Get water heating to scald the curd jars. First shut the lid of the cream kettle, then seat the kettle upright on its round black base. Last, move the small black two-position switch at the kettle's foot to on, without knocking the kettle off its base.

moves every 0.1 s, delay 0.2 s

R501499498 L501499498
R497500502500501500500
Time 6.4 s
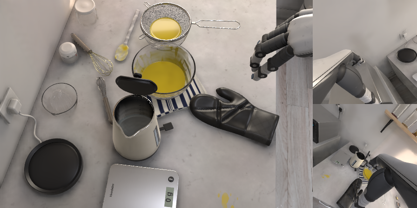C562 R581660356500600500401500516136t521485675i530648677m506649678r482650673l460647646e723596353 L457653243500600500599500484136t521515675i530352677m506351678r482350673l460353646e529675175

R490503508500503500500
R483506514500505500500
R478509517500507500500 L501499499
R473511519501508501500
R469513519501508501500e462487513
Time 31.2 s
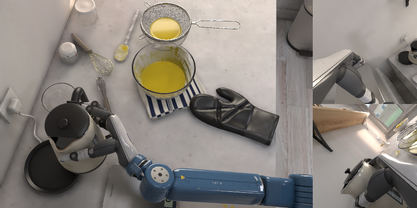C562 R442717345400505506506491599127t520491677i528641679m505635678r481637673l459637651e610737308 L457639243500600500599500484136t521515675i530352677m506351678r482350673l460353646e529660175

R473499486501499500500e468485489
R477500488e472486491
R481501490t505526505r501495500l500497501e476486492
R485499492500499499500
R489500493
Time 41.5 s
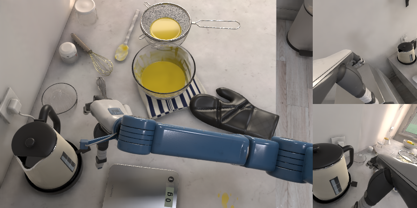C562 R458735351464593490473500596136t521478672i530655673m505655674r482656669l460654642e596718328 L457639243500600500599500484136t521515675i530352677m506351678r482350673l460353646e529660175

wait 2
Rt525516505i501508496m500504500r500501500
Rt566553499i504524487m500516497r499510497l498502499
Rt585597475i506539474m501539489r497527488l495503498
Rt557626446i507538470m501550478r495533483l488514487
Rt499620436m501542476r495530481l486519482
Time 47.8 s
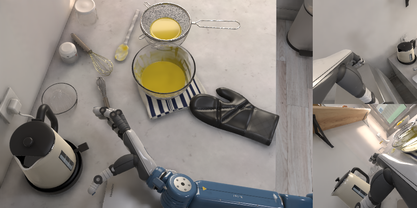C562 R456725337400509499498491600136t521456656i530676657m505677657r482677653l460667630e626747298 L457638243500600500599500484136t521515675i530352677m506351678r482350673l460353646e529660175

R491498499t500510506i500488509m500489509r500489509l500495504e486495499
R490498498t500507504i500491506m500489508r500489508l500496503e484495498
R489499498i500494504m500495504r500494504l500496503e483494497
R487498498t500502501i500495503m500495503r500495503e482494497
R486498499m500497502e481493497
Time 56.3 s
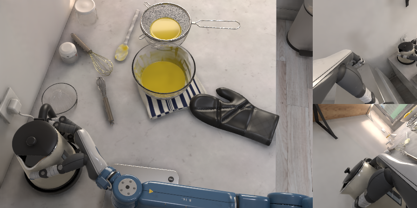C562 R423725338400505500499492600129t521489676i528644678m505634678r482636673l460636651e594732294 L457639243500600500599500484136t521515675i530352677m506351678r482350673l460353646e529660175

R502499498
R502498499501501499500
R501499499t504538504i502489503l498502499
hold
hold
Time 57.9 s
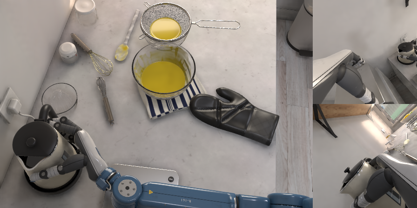C562 R423726337400507500500491600136t523483675i529647677m505640678r482641673l461639650e594732294 L457639243500600500599500484136t521515675i530352677m506351678r482350673l460353646e529660175

Rl500510494
Rt499498498i500505496r500506498l500505496
Rt500502500i500498501
Ri500497502
Ri500497502
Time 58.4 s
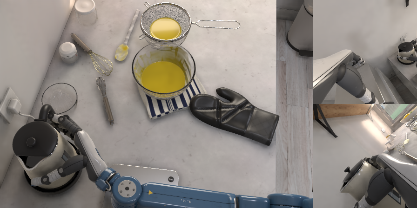C562 R423726337400507500500491600136t521476671i530662668m505656674r482656669l460652642e594732293 L457639243500600500599500484136t521515675i530352677m506351678r482350673l460353646e529660175

R502498500m501500500
hold
Ri500498501
R501498499i500498502
Ri500497502
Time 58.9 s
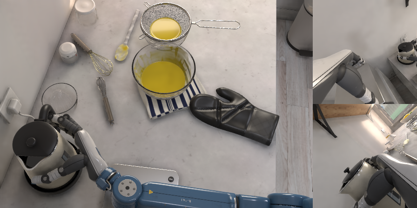C562 R423726338400507500500491600136t521478671i530659670m506656674r482657669l460653641e594732294 L457639243500600500599500484136t521515675i530352677m506351678r482350673l460353646e529660175

Ri500497502
R503498498
R504498498
R507497498
R509496499
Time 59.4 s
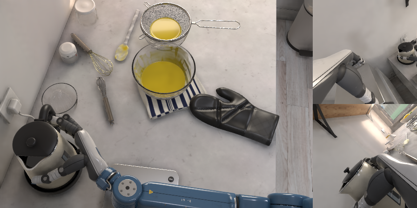C562 R424726338400507500500491600136t521478671i530655673m506656674r482657669l460653641e595732294 L457639243500600500599500484136t521515675i530352677m506351678r482350673l460353646e529660175

R513497499
R517498499
R520499498
R521497499
R522498498e516509506
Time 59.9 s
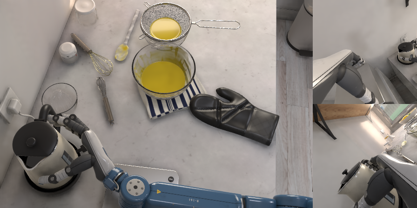C562 R430726338400507500500491600136t521478671i530655673m506656674r482657669l460653641e601736293 L457639243500600500599500484136t521515675i530352677m506351678r482350673l460353646e529660175

R524498499500499499500e519509508
R526499499501499497500
R528497501501499495500
R528496501501499493500
R527496501501498492500
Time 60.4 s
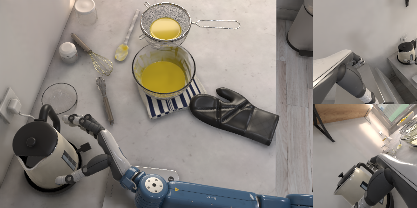C562 R442726338401512500499490600136t521478671i530655673m506656674r482657669l460653641e612742297 L457638243500600500599500484136t521515675i530352677m506351678r482350673l460353646e529660175

R525496502501498492500e519501525
R524497503501498491500e518498527
R523496503501498491500
R522497502501497491500
R520498502501497491500
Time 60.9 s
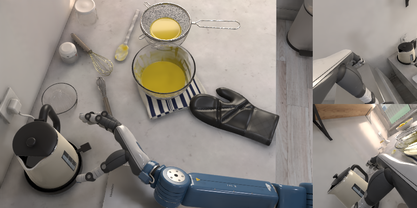C562 R455726339403526498496490599136t521478671i530655673m506656674r482657669l460653641e624743307 L457638243500600500599500484136t521515675i530352677m506351678r482350673l460353646e529660175

R517497502501498492500
R515497502501498493500
R513498501500498495500
R509498501500499496500e503496513
R505498500
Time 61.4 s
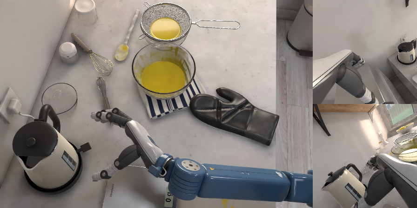C562 R464726341407538495491490599136t521478671i530655673m506656674r482657669l460653641e630742315 L457639243500600500599500484136t521515675i530352677m506351678r482350673l460353646e529660175

hold
hold
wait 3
R500499499
hold
hold
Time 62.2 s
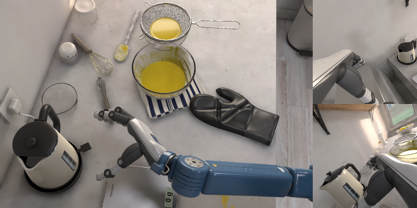C562 R465726341408540495491490599136t521478671i530655673m506656674r482657669l460653641e630742318 L457638243500600500599500484136t521515675i530352677m506351678r482350673l460353646e529660175

hold
Rl500500501
Rt525516505i501508496m500504500
Rt566553499i503518491m500516497r499509497l499502499
Rt585597476i506534479m500539489r497519492l494508494
Rt557626446i506534476m500549479r495533483l489511490
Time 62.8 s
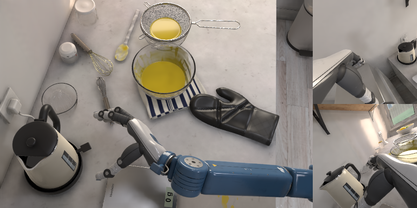C562 R464727341408540495491490599136t535485674i530659671m506658674r482657669l460653642e630742317 L457638243500600500599500484136t521515675i530352677m506351678r482350673l460353646e529660175

Rt498620436i505530474m500539478r495534479l485517482
Rt470578455m500520485r496525483l489513486
Rt477530484i501504496m500510490r498511491l495506494
Rt493501502i495483517m500495505r499500499
Rt495480514i487442539m499441529r501464521l501486512
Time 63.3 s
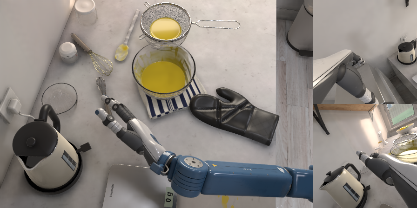C562 R464727341408540495491491599045t588642608i537703639m506713650r476700645l445673623e630742317 L457638243500600500599500484136t521515675i530352677m506351678r482350673l460353646e529660175

Rt482461517i486399539m500372512r505400520l508439524
Rt465444509i493389520m503363458r509366471l519394496
Rt454442493i499427502m504411429r509397434l521401454
Rt464457489i502467495r505456433l508445439
Rt479476494i500492498l507486462
